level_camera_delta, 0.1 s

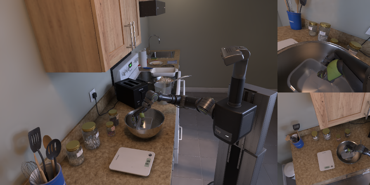R -53 683 990, 3 88 -47, -99 9 9, 22, tips 16 31 113, 25 68 113, 6 70 114, -11 70 111, -27 68 99. Camera 756, -3 41 91, 100 7 0

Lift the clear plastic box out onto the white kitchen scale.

R500504500500500500492t500505500i500498499m500495500r500495500l500500500
